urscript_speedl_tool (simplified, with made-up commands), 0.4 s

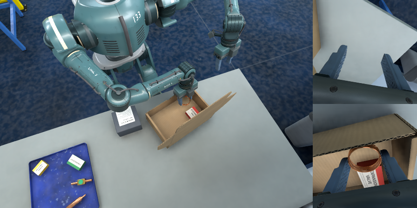R 141 818 396, 11 98 -17, 83 0 56, 53. L 314 698 528, 12 98 -17, 83 0 56, 60. Base. Camera 876, -1 91 42, 100 1 0

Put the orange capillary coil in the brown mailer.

right: speedl(in_tool([0.008, 0.000, 0.069, 0.00, -0.01, -0.01]), a=5)
right: rq_move(106)
left: speedl(in_tool([0.000, 0.000, 0.000, 0.00, 0.00, 0.00]), a=5)
left: rq_move(115)
set_base([0.000, 0.000, 0.000])
